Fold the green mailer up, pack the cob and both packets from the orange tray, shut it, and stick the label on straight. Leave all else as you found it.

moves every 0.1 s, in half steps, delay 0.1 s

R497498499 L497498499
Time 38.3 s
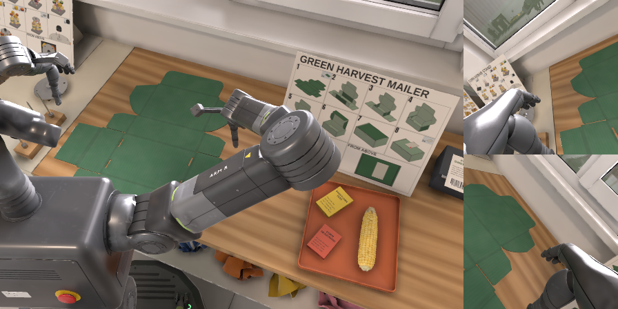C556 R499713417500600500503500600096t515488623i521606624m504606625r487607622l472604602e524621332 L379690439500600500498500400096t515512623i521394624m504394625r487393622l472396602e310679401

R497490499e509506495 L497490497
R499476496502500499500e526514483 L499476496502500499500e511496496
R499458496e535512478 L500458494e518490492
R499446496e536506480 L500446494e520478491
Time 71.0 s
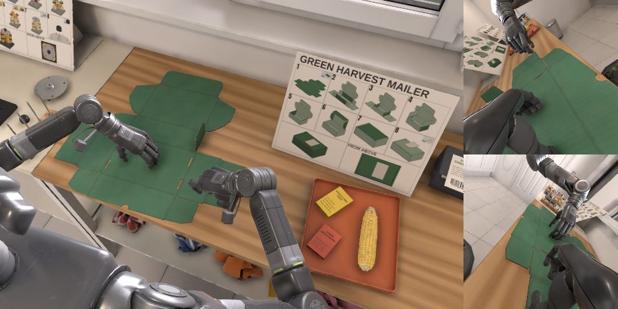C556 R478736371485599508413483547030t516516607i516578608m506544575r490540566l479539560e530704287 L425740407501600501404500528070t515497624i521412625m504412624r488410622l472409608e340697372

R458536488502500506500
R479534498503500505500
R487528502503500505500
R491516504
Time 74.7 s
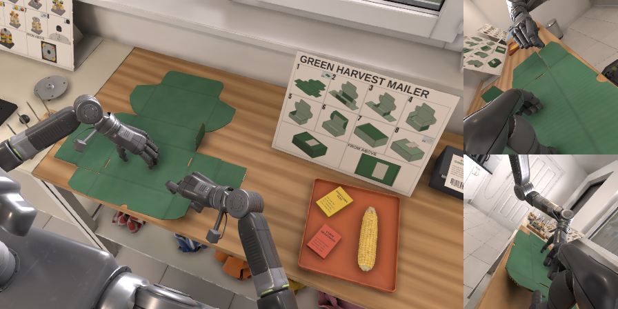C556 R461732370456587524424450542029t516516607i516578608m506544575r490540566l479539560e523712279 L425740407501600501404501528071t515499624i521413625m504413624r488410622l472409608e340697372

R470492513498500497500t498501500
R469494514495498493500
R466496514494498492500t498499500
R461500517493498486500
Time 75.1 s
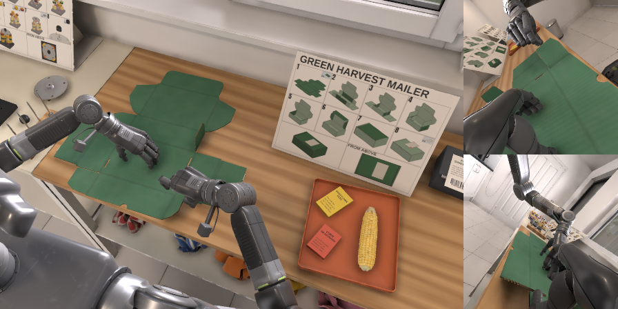C556 R457728372460589522422454543028t516518606i516578608m506544575r490540566l479539560e523711283 L425740407501600501404501528071t514499624i521413625m504412624r488410622l472409608e340697372

R458504517490498482500t499498501
R455508519489500481500
R455514519488500482500t499497501
R456520518490500485500t499496501
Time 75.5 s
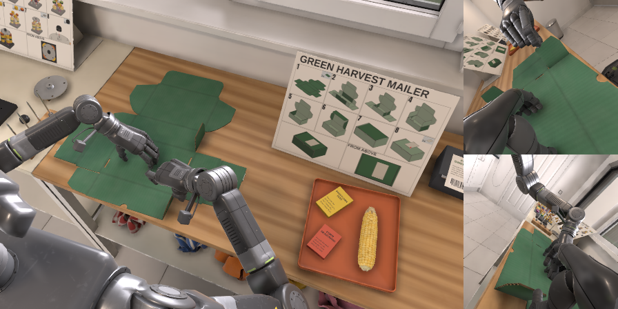C556 R450725374473595516417468546027t515519606i516578608m506544575r490540566l479539560e521710293 L425740407501600501404501528071t514499624i521413625m504412624r488410622l472409608e340697372

R459526518493500490500t499494502
R459532518t499492502
R459538518t499489502
R459528514502498506500t500494500
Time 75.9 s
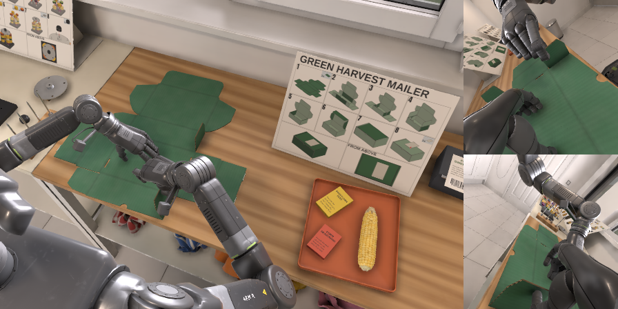C556 R441729378479597512415476547031t515514608i516578608m506544575r490540566l479539560e515712303 L425740407501600501404500528071t515498624i521412625m505412624r488410622l472409608e340697372

R465528509503498508500
R477536509506500508500t500499500
R484538509506502508500t501501499
R491538504503500508500t501502499
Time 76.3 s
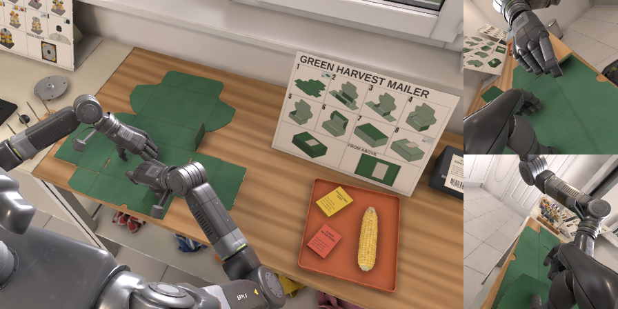C556 R435736380474596514416471546035t515511608i516578608m506544575r490540566l479539560e510715303 L425740407501600501404501528071t515498624i521412625m505412624r488410622l472409608e340697372

R497526502t501502499
R512480496497500492500t501502499
R532432493491500480500e519474535
R554410494487500475500t500501499
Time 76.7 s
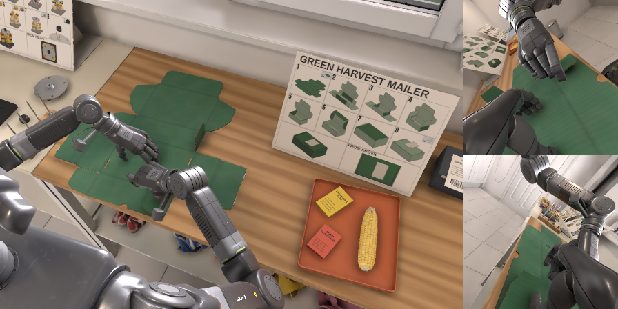C556 R435736379476596513416473546031t516514607i516578608m506544575r490540566l479539560e509716301 L425740407501600501404501528071t515498624i521412625m505412624r488410622l472409608e340697372

R570420496487500477500t500501500
R586444501491500484500
R598470508494500492500
R605490515
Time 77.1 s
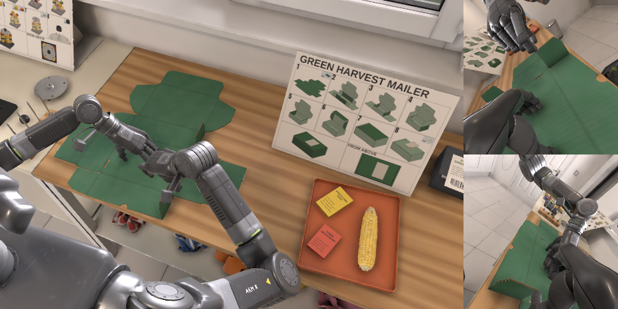C556 R451722378490599506413488548030t516516607i516578608m506544575r490540566l479539560e518707308 L425740407501600501404501528071t515498624i521412625m505412624r488410622l472409608e340697372

R608502520
R608512520
R607522518
R605534518501500502500
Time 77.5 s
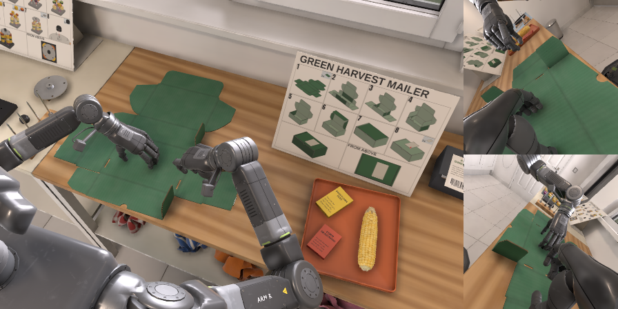C556 R474723381490599505413488548030t516516607i516578608m506544575r490540566l479539560e527701303 L425740407501600501404501528071t515498624i521413625m505412624r488410622l472409608e340697372

R599542517502500503500
R590546514503500505500
R576544511502500506500
R546530507
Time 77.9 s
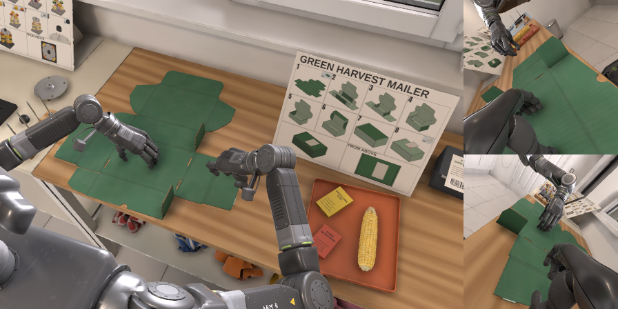C556 R494731383486599507413485547030t516516607i516578608m506544575r490540566l479539560e531699297 L425740407501600501404501528071t515498624i521413625m505412624r488410622l472409608e340697372

hold
hold
hold
R496526501502502503500
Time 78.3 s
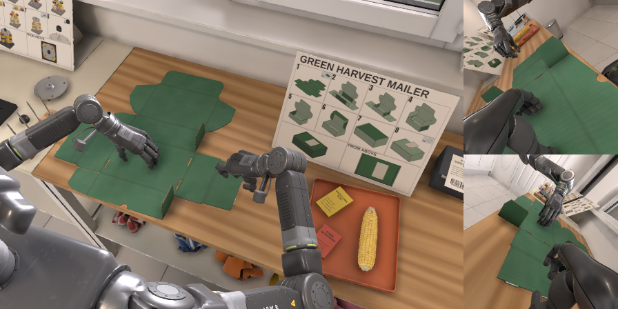C556 R498734384485599507413484547030t516516607i516578608m506544575r490540566l479539560e531699296 L425740407501600501404501528071t515499624i521413625m505412624r488410622l472409608e340697372

R492552498506504508500
R489552498504502509500
R491534501505500507500
R491518504
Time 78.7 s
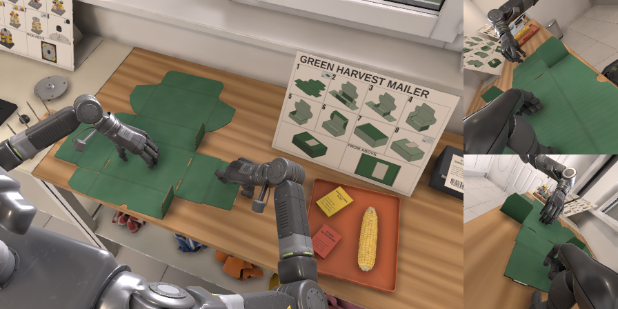C556 R496742383481598510415478548030t516516607i516578608m506544575r490540566l479539560e529703294 L425740407501600501404501528071t515499624i521413625m505412624r488410622l472409608e340697372

R489508505
R483504507
R480504506
R486504505
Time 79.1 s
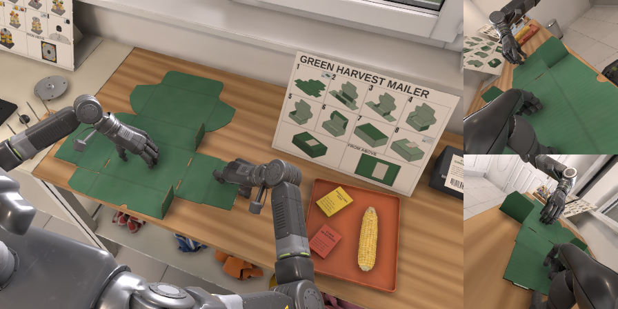C556 R494743384480597512415477548030t516516607i516578608m506544575r490540566l479539560e528704294 L425740407501600501404501528071t515499624i521413625m505412624r488410622l472409608e340697372

R492504503499500503500
R494502502502500506500
R494500502503500508500
R494498502504500509500
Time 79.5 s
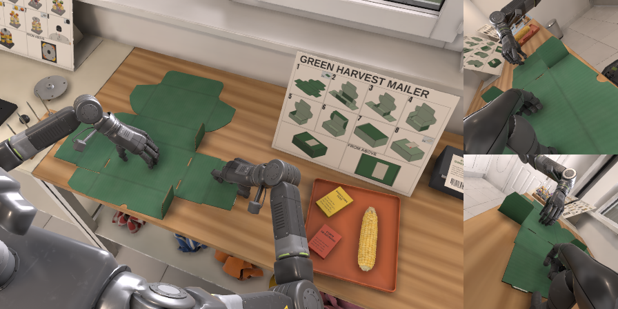C556 R493743385479597513416475548031t515515607i516578608m506544575r490540566l479539560e527705294 L425740407501600501404501528071t515499624i521413625m505412624r488410622l472409608e340697372

R494496502504500509500t501501499
R494494502505500511500t501502499
R494492502505500514500
R494488502506500515500
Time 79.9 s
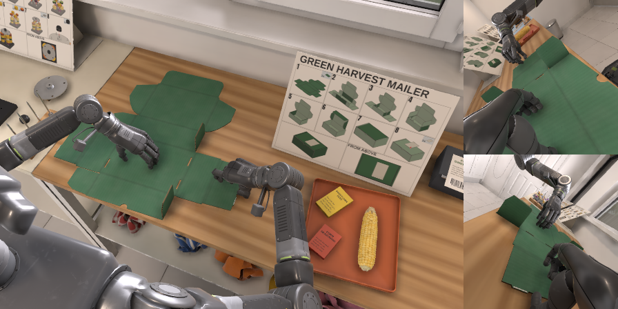C556 R493742385473595516417468546032t515514608i516578608m506544575r490540566l479539560e527706293 L425740407501600500404501528071t515499624i521413625m505412624r488410622l472409608e340697372

R494486502509500516500
R494486502509500516500t501503499
R494488502507500514500
R491488501506500513500t501503498
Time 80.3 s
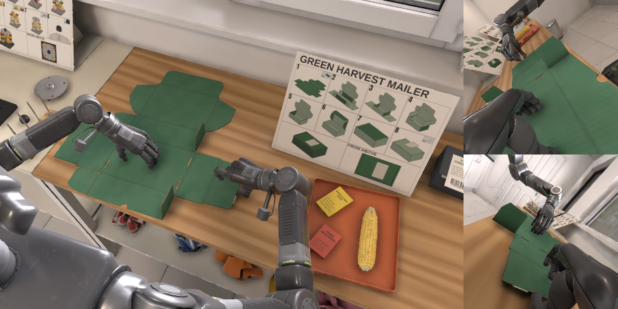C556 R494739385463590521421457544031t516514608i516578608m506544575r490540566l479539560e526707291 L425740407501600501404501528071t515499624i521413625m505412624r488410622l472409608e340697372

R488486501504500509500
R485486503503498508500t501503499
R483486504503498508500
R482482505
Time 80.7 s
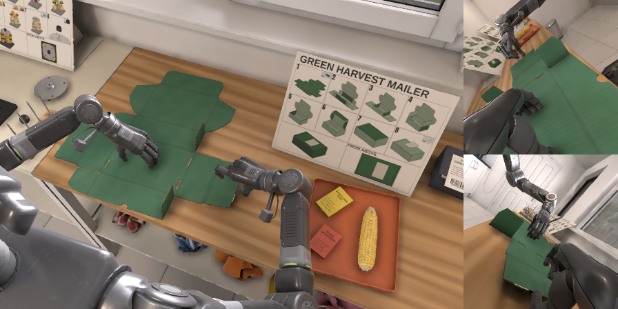C556 R493737385458588524423452543030t516516607i516578608m506544575r490540566l479539560e525708290 L425740407501600501404501528071t515499624i521413625m505413624r488410622l472409608e340697372

R479478505
R477480506
R477484506
R475486505499500503500
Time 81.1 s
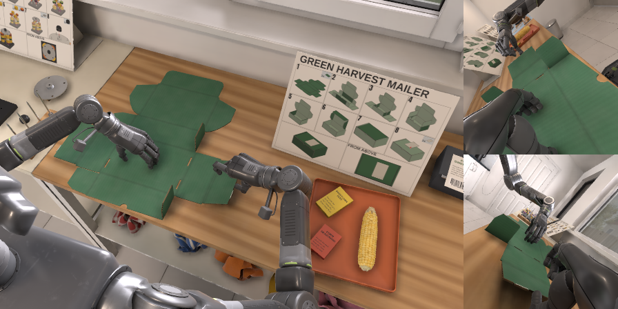C556 R492733385457587525424450542030t516516607i516578608m506544575r490540566l479539560e525707290 L425740407501600501404501528071t515499624i521413625m505413624r488410622l472409608e340697372

R471486508
R468488510498500501500
R465490509496500498500
R464492511495498493500t501500500
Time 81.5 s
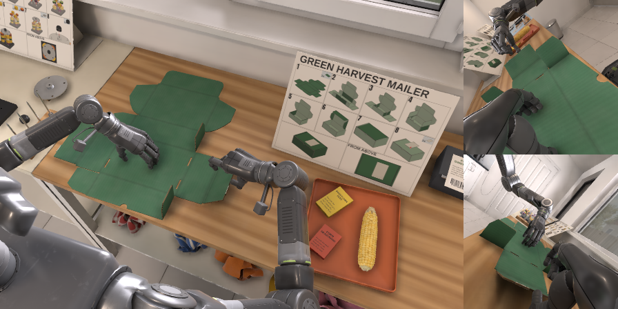C556 R489728386458587525424451543029t516517606i516578608m506544575r490540566l479539560e526707291 L425740407501600501404501528071t515499624i521413625m504412624r488410622l472409608e340697372

R462496512493498490500
R457498512491500487500t502498500
R454500515489500484500t502498501
R451502517488500482500t502497501
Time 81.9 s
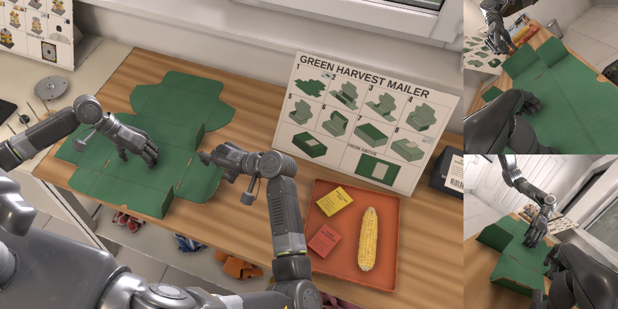C556 R484725388465591521421459545028t516518606i516578608m506544575r490540566l479539560e527705295 L425740407501600501404501528071t514499624i521413625m504412624r488410622l472409608e340697372

R448506516488498482500
R450512515490498485500t501496501
R449516514493500490500
R450524512t501495501
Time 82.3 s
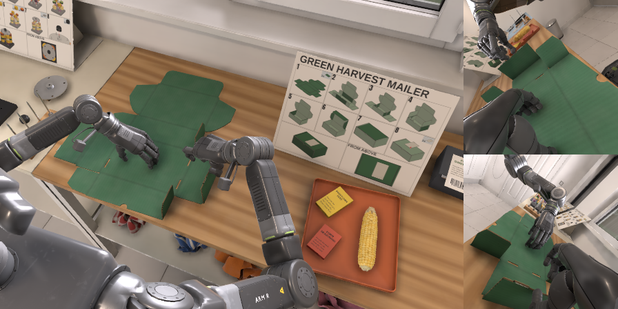C556 R474724391478597513416474547027t516519606i516578608m506544575r490540566l479539560e525703304 L425740407501600501404501528071t514498624i521412625m504412624r488410622l472409608e340697372

R451530514t502494501
R456540513501500504500t502493501
R459536514503500508500t501497500
R468540510504500509500
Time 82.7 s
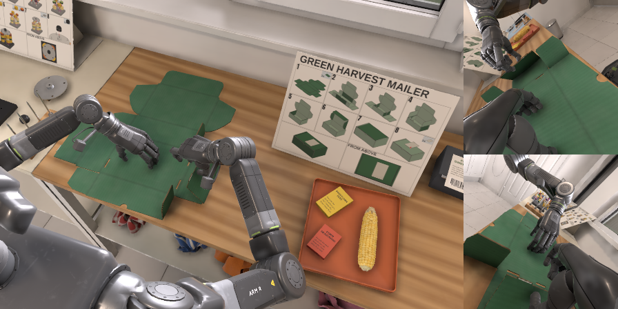C556 R464730394477597513416474547033t517513608i516578608m506544575r490540566l479539560e520705308 L425740407501600501404501528071t515498624i521412625m505412624r488410622l472409608e340697372

R480532506t500499500
R515492497497500492500t499500500
R545448488490500478500t499501500
R559422486487500475500t499501499
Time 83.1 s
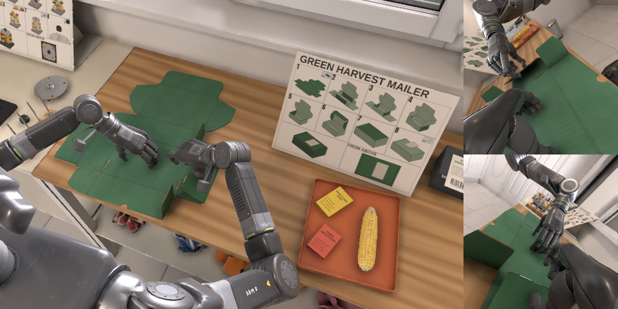C556 R462733395476596513416473547033t517513608i516578608m506544575r490540566l479539560e517707308 L425740407501600501404501528071t515498624i521412625m505412624r488410622l472409608e340697372

R547428487488500479500t499502499
R527454493
R511482498t500501500
hold
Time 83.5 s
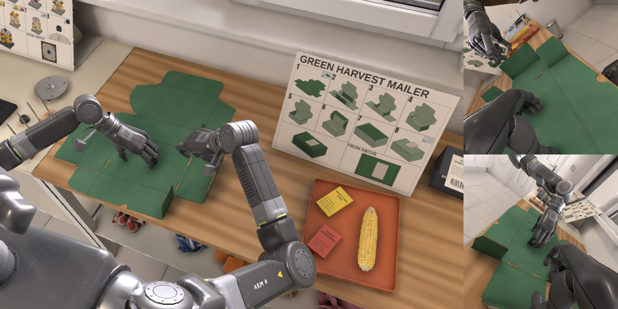C556 R472720392490599506413489549031t516515607i516578608m506544575r490540566l479539560e525698312 L425740407501600501404501528071t515498624i521413625m505412624r488410622l472409608e340697372

hold
hold
hold
hold
Rt501499504i500503506m500500504r500500501
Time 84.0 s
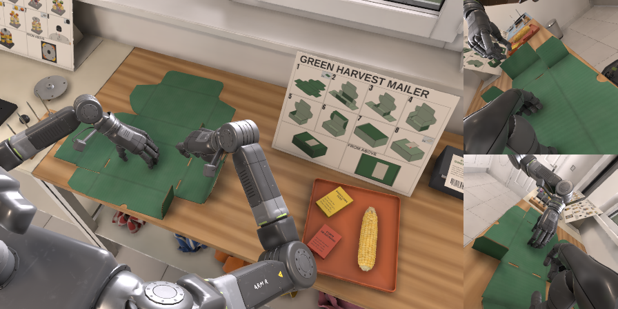C556 R472719392490599506413489549031t516515607i516578608m506544575r490540566l479539560e525698312 L425740407501600501404501528071t515498624i521413625m505412624r488410622l472409608e340697372

Rt502492512i500512514m499501520r500498512l501499504
Rt501482515i502521515m498522541r498509538l501501526
Rt497477511i504522509m498555544r496546553l497524546
Rt499483504i505513503m499553528r496564540l491559538
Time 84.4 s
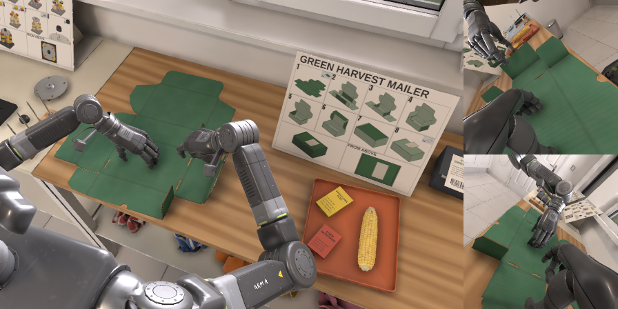C556 R472719392490599506413489549048t518506619i516592622m505547598r490538583l480536569e525698312 L425740407501600501404501528071t515498624i521413625m505412624r488410622l472409608e340697372

Rt499491500m500537508r499554514l492561515
Rt500496499m500517499r501523499l497536497
Rm500508499r501509498l501512495
Ri500501500l500506497
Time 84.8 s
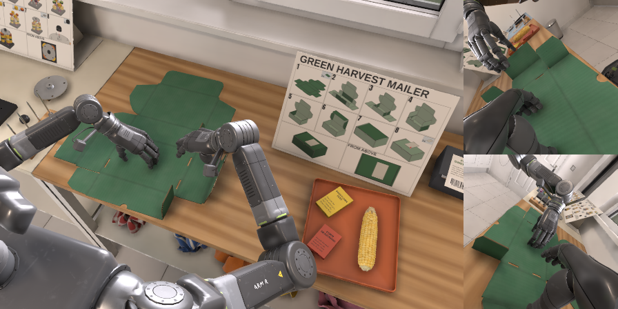C556 R472719392490599506413489549096t516488623i521605624m504602626r487603622l472598606e525698312 L425740407501600501404501528071t515498624i521413625m505412624r488410622l472409608e340697372

hold
hold
R537492487503490508500t500507502i500498501m500497500r500497500l500499501
R572486470507480517500t500513501i500493501m500492500r500492500l501494503
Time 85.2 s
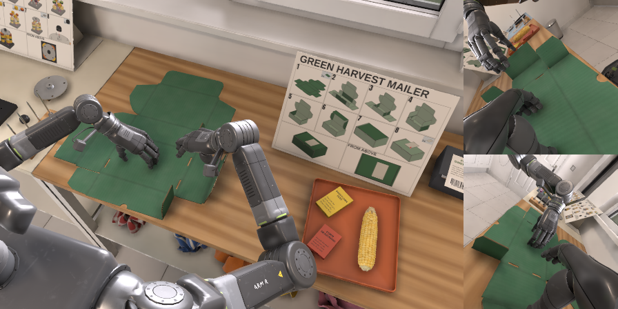C556 R473719391490599506413488548096t515488623i521605624m504606625r487606622l472604602e525698312 L425740407501600500404501528071t515498624i521412625m505412624r488410622l472409608e340697372

R581492466509476520500t500515501i500488501m500488500r500488500l501492504
R561508475507478517500t499511500i500488500m500488500r500488500l500493503
R526532489t499511500i500490500m500488500r500488500l500494503
R497550499t500512500i500489500m500488500r500488500l500493503
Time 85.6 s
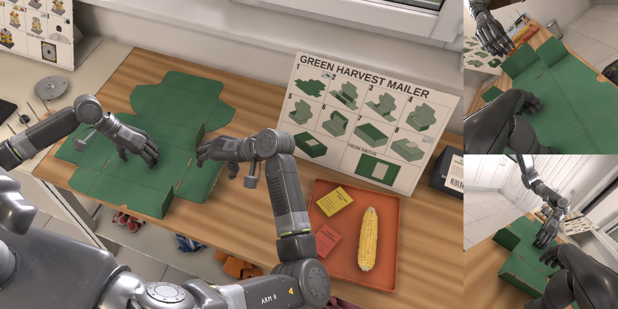C556 R487719385476597509409474533072t515504625i521591626m504592625r487592622l472595607e530698303 L425740407501600501404501528071t515499624i521413625m505412624r488410622l472409608e340697372

R482550505498498497500t500512500i500489500m500488500r500488500l500489502
R485540506497500495500t500509500i500489500m500488500r500488500l500490501
R491522504t500502500i500496500m500495500r500495500l500489500
Rt500502500i500495500m500496500r500496500l500496500
